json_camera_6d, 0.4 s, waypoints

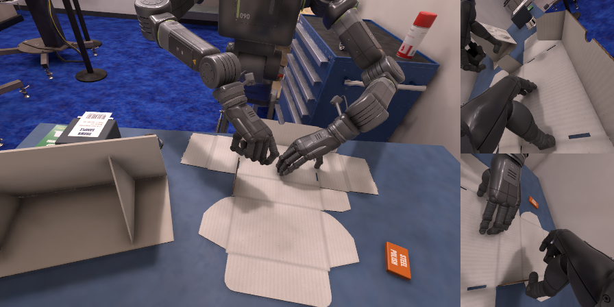R 51 18 578, -10 87 49, 80 36 -48, 28, tips 16 17 107, 16 77 108, 6 43 75, -10 40 66, -21 39 59. L 200 37 693, -10 74 67, 99 0 15, 96, tips 16 10 122, 21 -106 124, 4 -107 125, -13 -107 122, -28 -104 102. Base. Camera 503, 8 -72 -69
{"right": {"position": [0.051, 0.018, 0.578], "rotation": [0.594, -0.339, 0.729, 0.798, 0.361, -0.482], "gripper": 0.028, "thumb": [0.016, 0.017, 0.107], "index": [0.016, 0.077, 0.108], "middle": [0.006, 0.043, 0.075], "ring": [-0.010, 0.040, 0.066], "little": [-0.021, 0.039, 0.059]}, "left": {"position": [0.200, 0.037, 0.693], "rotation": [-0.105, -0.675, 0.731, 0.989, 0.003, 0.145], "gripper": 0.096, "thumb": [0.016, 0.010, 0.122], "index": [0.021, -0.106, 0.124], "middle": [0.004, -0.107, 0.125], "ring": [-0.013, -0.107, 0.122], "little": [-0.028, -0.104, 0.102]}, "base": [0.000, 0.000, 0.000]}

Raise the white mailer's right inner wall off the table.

{"right": {"position": [0.051, 0.020, 0.578], "rotation": [0.593, -0.344, 0.728, 0.799, 0.364, -0.479], "gripper": 0.029, "thumb": [0.016, 0.016, 0.106], "index": [0.016, 0.077, 0.108], "middle": [0.007, 0.044, 0.074], "ring": [-0.010, 0.041, 0.066], "little": [-0.021, 0.039, 0.059]}, "left": {"position": [0.202, 0.046, 0.709], "rotation": [-0.103, -0.692, 0.715, 0.994, -0.039, 0.106], "gripper": 0.086, "thumb": [0.018, 0.008, 0.123], "index": [0.021, -0.106, 0.124], "middle": [0.004, -0.098, 0.128], "ring": [-0.013, -0.107, 0.122], "little": [-0.028, -0.104, 0.102]}, "base": [0.000, 0.000, 0.000]}
